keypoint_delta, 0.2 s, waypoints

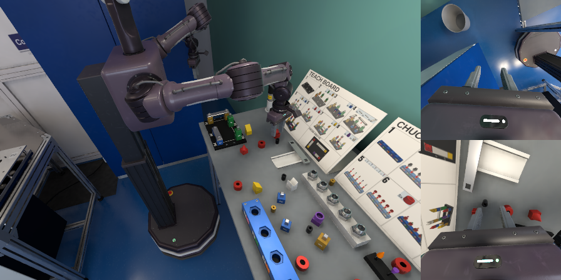R 245 616 717, 0 100 0, -82 0 -57, 40. L -159 565 1326, -1 100 0, -22 0 -98, 46. Base. Camera 707, -7 66 75, 99 11 0

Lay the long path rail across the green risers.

R533505472504499492495499507 L500500500 B500500500
